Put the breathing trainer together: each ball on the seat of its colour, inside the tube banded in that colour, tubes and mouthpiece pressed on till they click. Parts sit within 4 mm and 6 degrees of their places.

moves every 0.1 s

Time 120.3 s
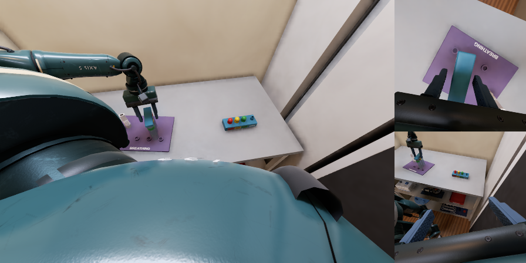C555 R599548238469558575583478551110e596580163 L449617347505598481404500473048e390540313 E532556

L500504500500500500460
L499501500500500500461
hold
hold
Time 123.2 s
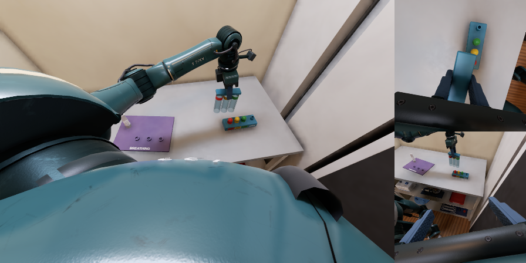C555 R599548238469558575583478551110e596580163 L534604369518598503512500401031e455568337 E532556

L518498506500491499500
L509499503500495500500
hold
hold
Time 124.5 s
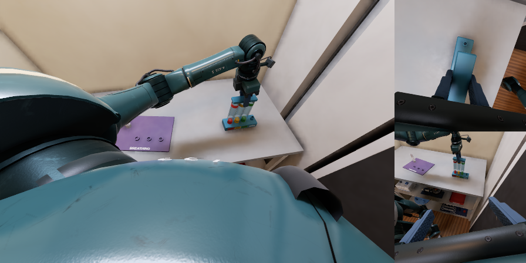C555 R599548238469558575583478551110e596580163 L548607360518598504518500402031e468571334 E532556

L501516500
L500515500
L500514500
L499512500
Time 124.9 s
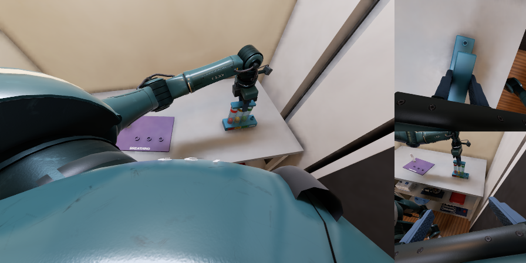C555 R599548238469558575583478551110e596580163 L548613359518598504518500402031e468573333 E532556

L500511500
L499511500
L499510500
L499504500
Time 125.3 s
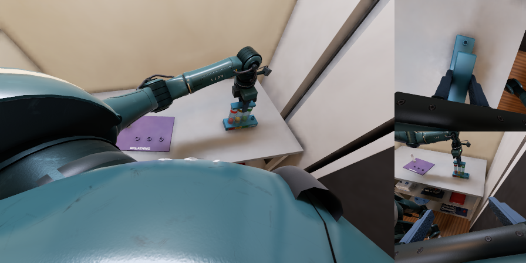C555 R599548238469558575583478551110e596580163 L548614360519598504518500402031e468573333 E532556

L499497500
L499496500
L500496500
hold
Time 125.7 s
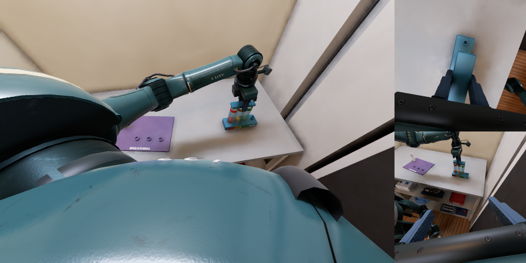C555 R599548238469558575583478551110e596580163 L548613359518598504518500402031e468573333 E532556

hold
hold
hold
L500503500
L500507500500501500514
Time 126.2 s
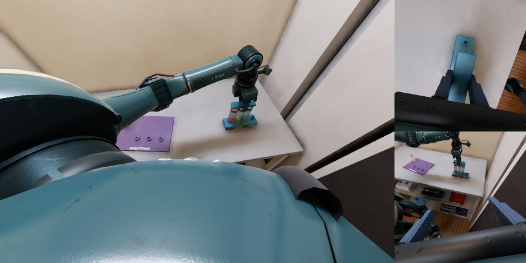C555 R599548238469558575583478551110e596580163 L548613360518598504518501402031e468573333 E532556

L500506500500501500513
L499503500
hold
hold
hold
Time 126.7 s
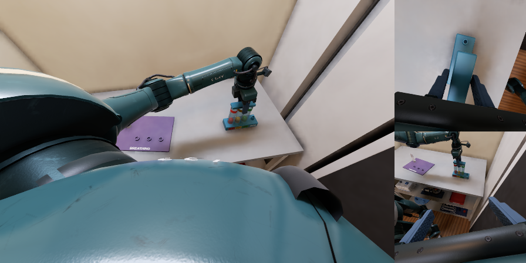C555 R599548238469558575583478551110e596580163 L548614360518598504518500402044e468573333 E532556

hold
L499489500
L498476500
L493466499500499500500
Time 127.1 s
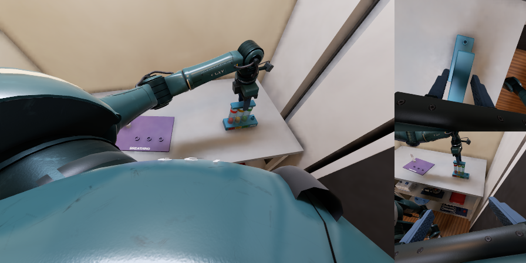C555 R599548238469558575583478551110e596580163 L547608359518598504518501402044e468571334 E532556

L484466499499498500496
L467476498499498500500
L452490498500498500500e457506502
L444499497500498500500e449509497
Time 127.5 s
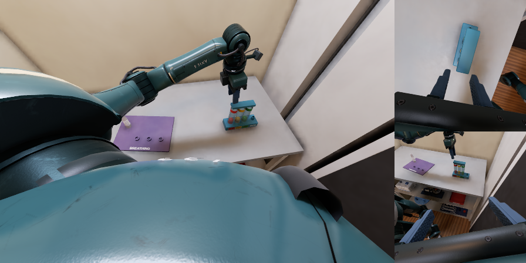C555 R599548238469558575583478551110e596580163 L532599359519598505521501402040e457570336 E532556

L443503497499498500500
L443505497499498501500
L444506497499498501500
L444506497500498500500
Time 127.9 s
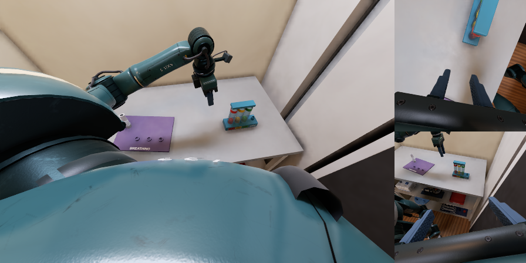C555 R599548238469558575583478551110e595580163 L508601358518598505524500403040e433571333 E532556

L443507498500498500500
L443507498
L444507497499498500500
L444507497499498500500
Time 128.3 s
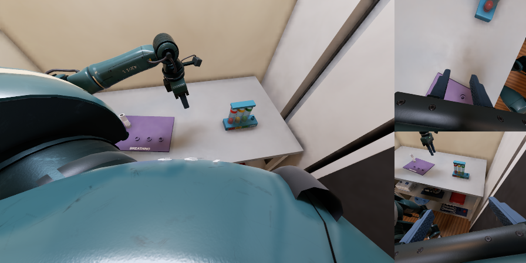C555 R599548238469558575583478551110e595580163 L484604357519598506527500404040e409564324 E532556

L443506497499498500500
L443506497499498500500
L444506497500498500500
L445505497500498500500
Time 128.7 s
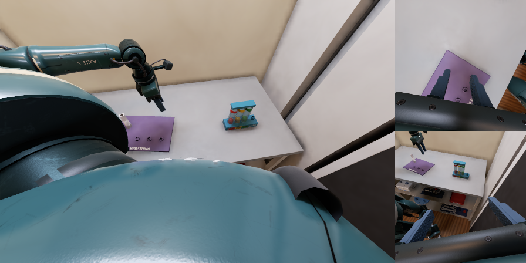C555 R599548238469558575583478551110e596580163 L461607355519598506529500404040e390541313 E532556

L444505498500498501500
L443505499500497500500
L443505499500497500500
L442504498
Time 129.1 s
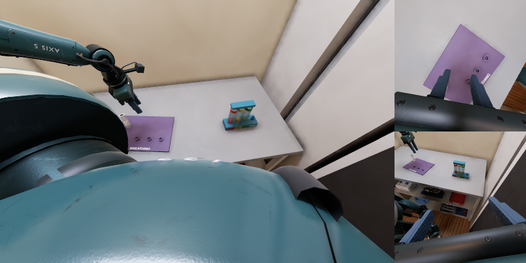C555 R599548238469558575583478551110e595580163 L437609355518598506532500405040e388513304 E532556

L443505497500498500500
L445506498500498500500
L449506498500498500500
L460504498
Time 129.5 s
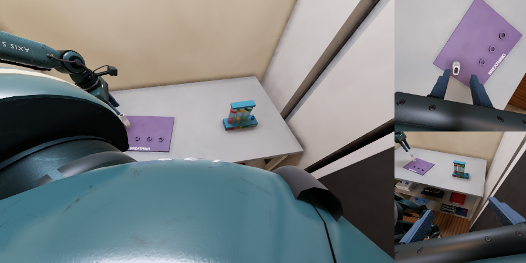C555 R599548238469558575583478551110e596580163 L414611354518598507535500406040e387507297 E532556

L473503498
L487502499
hold
L500500500
hold
L501501500500499500500
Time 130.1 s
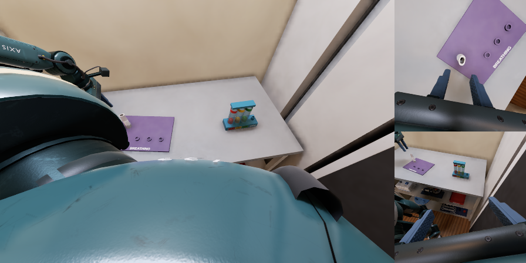C555 R599548238469558575583478551110e595580163 L409612354518598507535500406040e386507296 E532556

L510507504500498500500
L519515507500497500500
L519524507
L513529505
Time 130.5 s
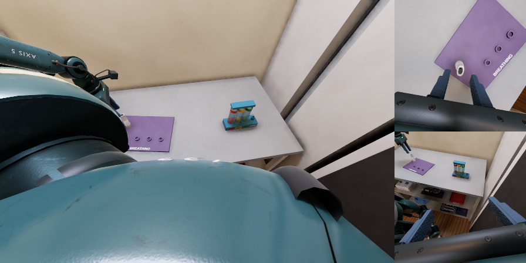C555 R599548238469558575583478551110e595580163 L415618356518598507538500407040e387511301 E532556

L506525502
L502518501500499501460
L500510500
L500505500500500500500
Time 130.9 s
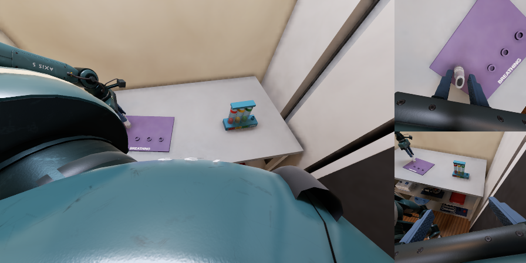C555 R599548238469558575583478551110e596580163 L417626356517598507539500408027e387517304 E532556

hold
hold
hold
hold
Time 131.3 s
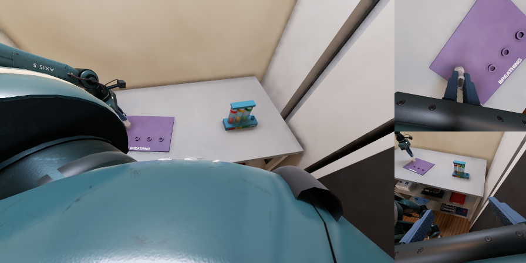C555 R599548238469558575583478551110e596580163 L417626356518598507538500408011e387518304 E532556

L500488500
L502477501
L517476504500501500500
L535484507500502500500
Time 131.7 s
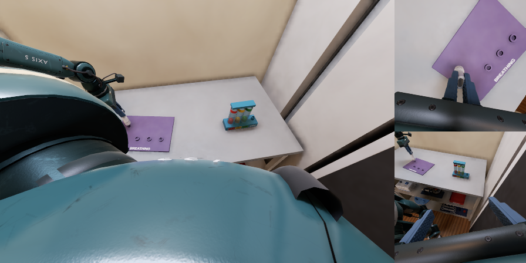C555 R599548238469558575583478551110e596580163 L419619357518598508538500408011e387514303 E532556

L548492510500502500500
L553496512500502500500
L556498512500502500500
L557499512500502500500
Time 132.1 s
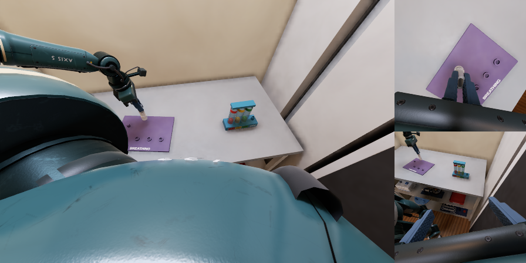C555 R599548238469558575583478551110e596580163 L441616361518598507535500406011e388525309 E532556

L557499512500502499500
L556498513501503499500e521570519
L556498512501503500500e531562522
L557499512e540552525
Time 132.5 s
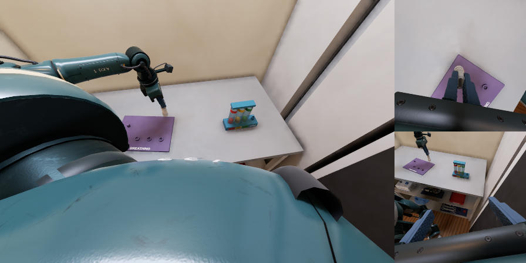C555 R599548238469558575583478551110e596580163 L465616366518598506532500405011e396553317 E532556

L557499512500502500500
L556499512500503500500
L556499512
L556498512501502500500
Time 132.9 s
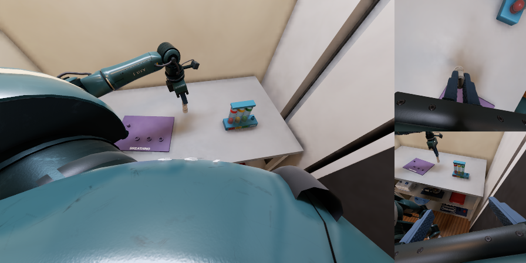C555 R599548238469558575583478551110e596580163 L489615372518598505529500404011e416568327 E532556

L556498511501503500500
L556498512
L556499512501502499500
L556499512501502499500
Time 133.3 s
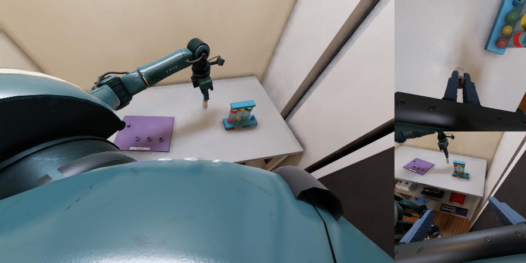C555 R599548238469558575583478551110e596580163 L512615377518598505526500403011e439572334 E532556

L556498512500502499500
L556498512500502500500
L556498510501503500500
L556498507
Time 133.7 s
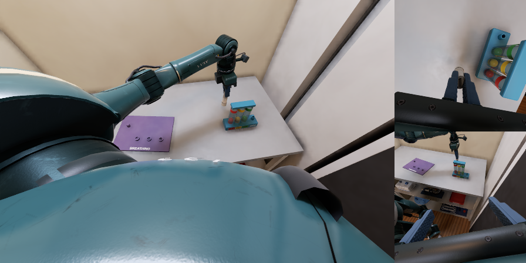C555 R599548238469558575583478551110e596580163 L536614381518598504522500403011e464568336 E532556

L556499502501502499500
L555499496501502499500
L549499484501502499500
L541499474501502499500
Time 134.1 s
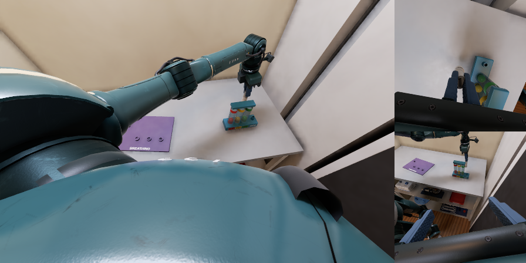C555 R599548238469558575583478551110e595580163 L559613378519598504519500402011e488559332 E532556

L525500472
L511500477500501499500
L502501486
hold
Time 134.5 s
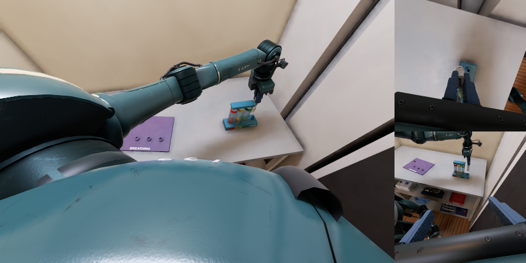C555 R599548238469558575583478551110e596580163 L566613369520598504518501402011e489562330 E532556

hold
hold
L503501492499500501500
L505503484499500502500
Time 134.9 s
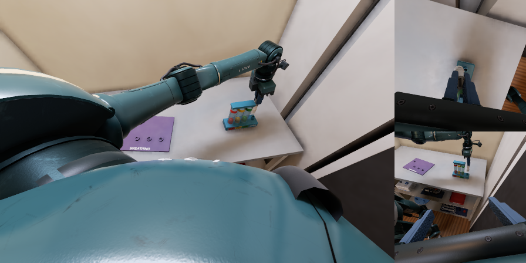C555 R599548238469558575583478551110e596580163 L567613367519598503518500402011e490562330 E532556

L505509484
L503513490e502510494
L501515495
L500514499
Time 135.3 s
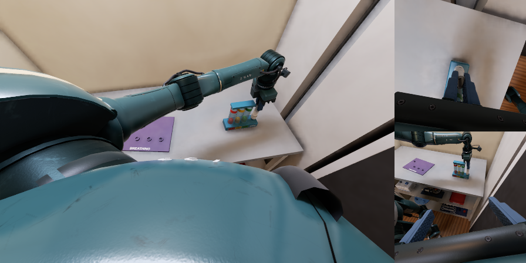C555 R599548238469558575583478551110e596580163 L568619363518598503518500402011e491566328 E532556

L500513500
L500513501
L500513501
L500515501
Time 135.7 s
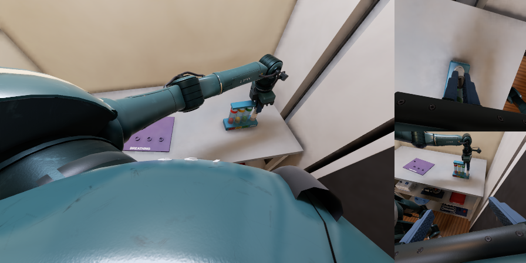C555 R599548238469558575583478551110e596581163 L568621363518598503517500402011e492566327 E532556

L500513500
L499512500
L498505500500500498500
L497498500501500497500
